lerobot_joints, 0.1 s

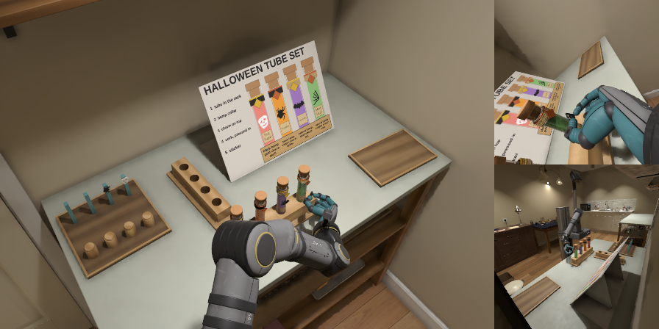R joints 42 60 -35 97 -33 -63 147, 385 -497 101, 100 -1 -7, -4 -93 -37, 3, tips 14 27 90, 16 48 93, 5 37 57. Torso joints 597. Base. Camera -68 28 960, 55 -39 -74, -58 -82 0
{"j1.pos": 41.6, "j2.pos": 60.3, "j3.pos": -35.0, "j4.pos": 96.7, "j5.pos": -32.5, "j6.pos": -63.4, "j7.pos": 147.0, "grip.pos": 4, "thumb_x.pos": 14.2, "thumb_y.pos": 26.8, "thumb_z.pos": 90.2, "index_x.pos": 15.6, "index_y.pos": 47.5, "index_z.pos": 92.7, "middle_x.pos": 5.0, "middle_y.pos": 37.1, "middle_z.pos": 57.0, "t1.pos": 597.0, "forward.pos": 0.0, "left.pos": 0.0, "turn_left.pos": 0.0}

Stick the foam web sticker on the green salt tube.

{"j1.pos": 41.0, "j2.pos": 60.6, "j3.pos": -34.4, "j4.pos": 95.5, "j5.pos": -31.8, "j6.pos": -61.9, "j7.pos": 146.9, "grip.pos": 0, "thumb_x.pos": 14.8, "thumb_y.pos": 29.0, "thumb_z.pos": 89.5, "index_x.pos": 16.0, "index_y.pos": 44.6, "index_z.pos": 91.1, "middle_x.pos": 5.0, "middle_y.pos": 37.1, "middle_z.pos": 57.2, "t1.pos": 597.0, "forward.pos": 0.0, "left.pos": 0.2, "turn_left.pos": 0.0}
